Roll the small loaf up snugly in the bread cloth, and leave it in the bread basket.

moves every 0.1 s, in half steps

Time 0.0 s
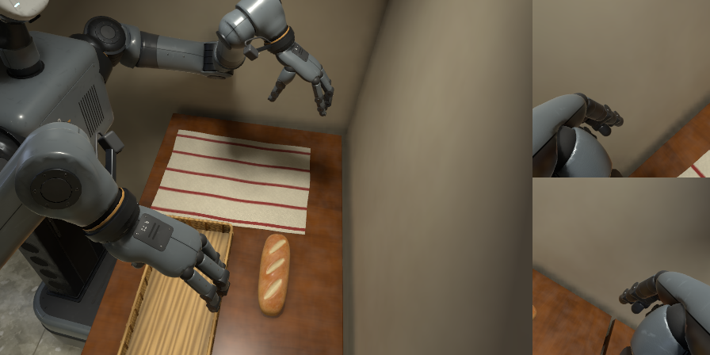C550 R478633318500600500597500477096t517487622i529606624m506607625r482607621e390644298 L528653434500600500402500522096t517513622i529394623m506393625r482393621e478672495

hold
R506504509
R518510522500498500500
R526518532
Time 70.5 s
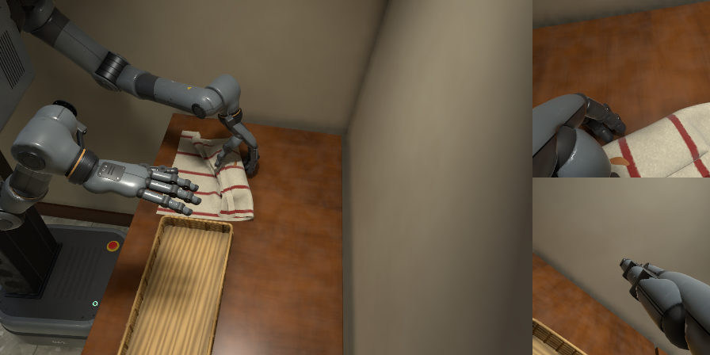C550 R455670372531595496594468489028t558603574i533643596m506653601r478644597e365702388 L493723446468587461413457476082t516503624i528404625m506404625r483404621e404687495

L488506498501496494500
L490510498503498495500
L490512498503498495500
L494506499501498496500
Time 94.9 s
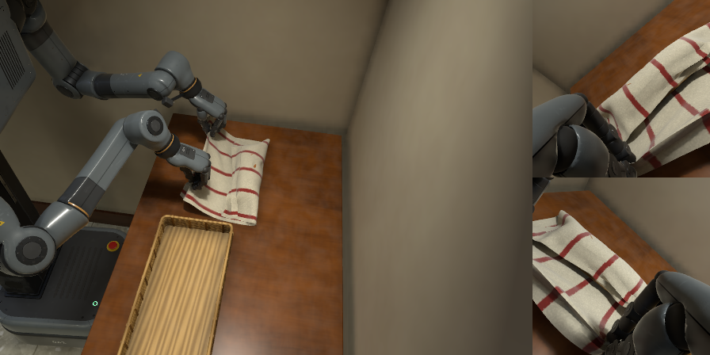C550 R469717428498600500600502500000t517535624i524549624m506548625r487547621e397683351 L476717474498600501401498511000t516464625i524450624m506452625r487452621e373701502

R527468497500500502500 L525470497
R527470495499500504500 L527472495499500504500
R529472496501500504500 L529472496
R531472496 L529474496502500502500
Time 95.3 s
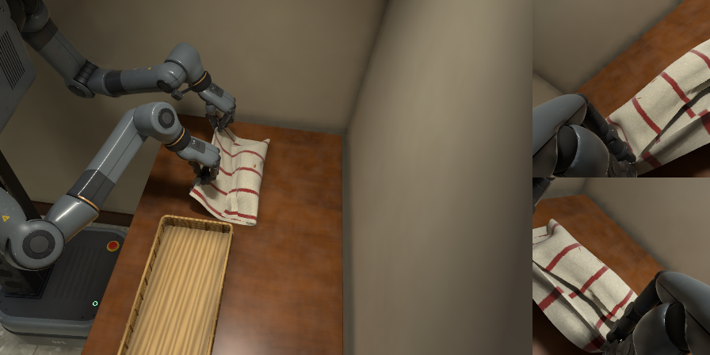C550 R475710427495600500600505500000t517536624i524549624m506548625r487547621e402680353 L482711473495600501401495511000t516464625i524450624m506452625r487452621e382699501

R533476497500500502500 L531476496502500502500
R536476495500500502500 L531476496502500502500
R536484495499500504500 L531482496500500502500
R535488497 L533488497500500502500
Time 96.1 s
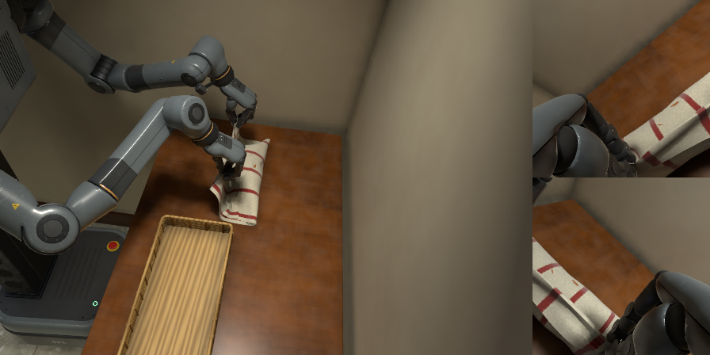C550 R489704425491600500600509500000t516536624i524549624m506548625r487547621e410673358 L495705471491600502401491511000t516464625i524450625m506452625r487452621e397692498

R529498498 L525496497500500502500
R527498497 L525498497
R525498497500500502500 L523500497
R521498498 L519500498500498502500
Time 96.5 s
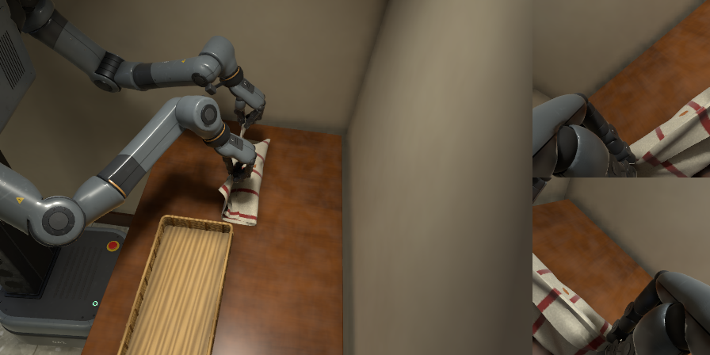C550 R495704425490599500599510500000t516536624i524549624m506548625r487547621e413671360 L501705471490599502401490511000t516464625i524450625m506452625r487452621e402689497

R513500498 L511498498
L504500501500500500500
L500498500
hold
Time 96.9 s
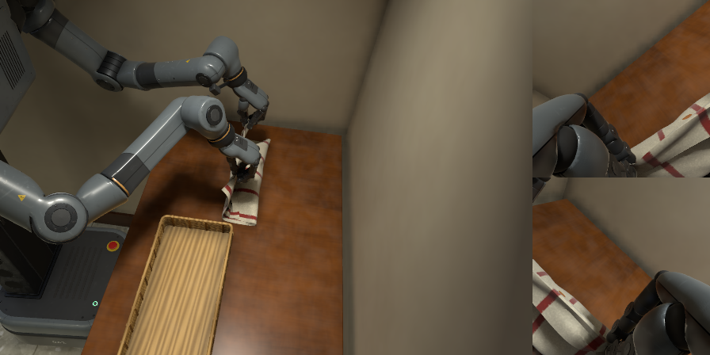C550 R497704424489599500599511500000t516536624i524549624m506548625r487547621e414670361 L502705470489599502401489511000t516464625i524450625m506452625r487452621e404687496

R500500500
hold
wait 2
R508500500 L506502499
R516502499 L517504497
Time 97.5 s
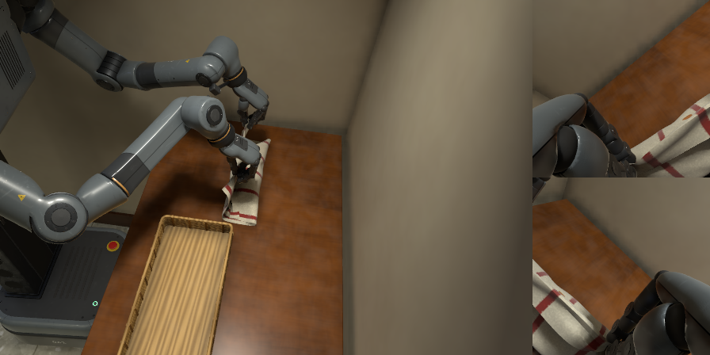C550 R498704424489599500599511500000t516536624i524549624m506548625r487547621e414670362 L502705470489599502401489511000t516464625i524450625m506452625r487452621e404687496

R523504497 L523504497
R527506495e513484507 L525506497500500502500
R529506496 L525508497
R529508496500500502500 L527510495
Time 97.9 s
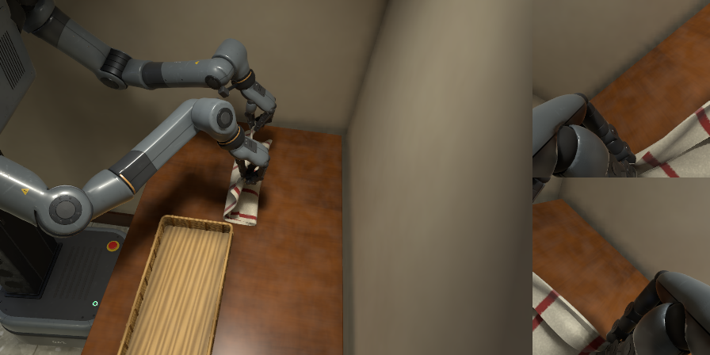C550 R504705424489599500599511500000t516536624i524549624m506548625r487547621e417667364 L508706470488599502401488511000t516464625i524450625m506452625r487452621e408684495

R531512496 L527512495502500500500
R531512496 L529514496
R529516496 L527516497500500502500
R525518499500500500500 L525516497
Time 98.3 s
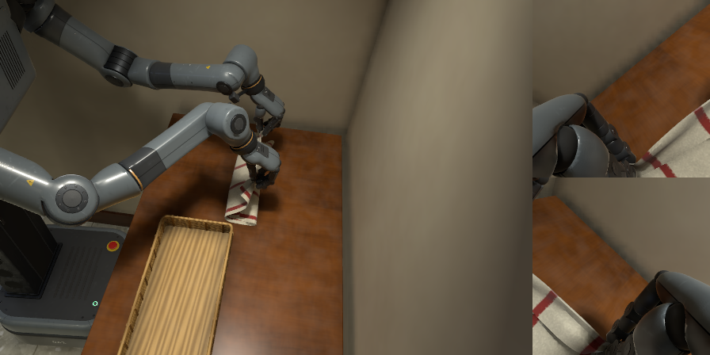C550 R510708423488599500599512500000t516536624i524549624m506548625r487547621e419664368 L514709469487599502402487511000t516464625i524450625m506452625r487452621e412680493

R521520498 L523518497
R521518498500500500500 L519518496500500500500
R517518497 L515516497
R513516497500502502500 L513512498e509488504
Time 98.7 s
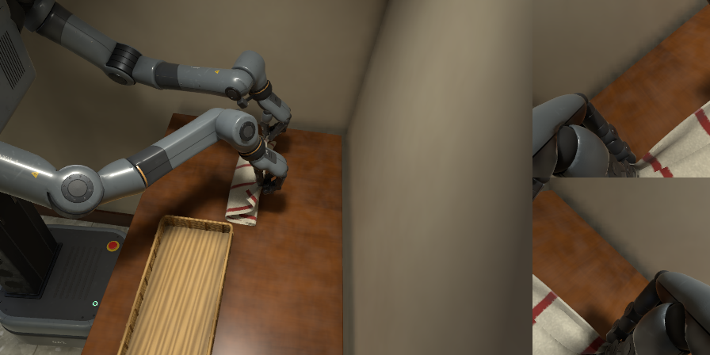C550 R515712422487599500599513500000t516536624i524549624m506548625r487547621e420663372 L518713468486599502402486511000t516464625i524450625m506452625r487452621e415677491

R508510500 L506508499
R502502500500500500500 L502502500500500500500
hold
hold
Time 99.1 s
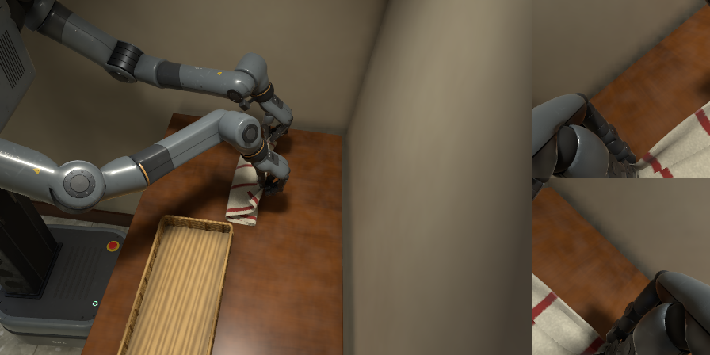C550 R516713422486599500599514500000t516536624i524549624m506548625r487547621e421662374 L519714468486599502402486511000t516464625i524450625m506452625r487452621e416676492

hold
hold
hold
hold
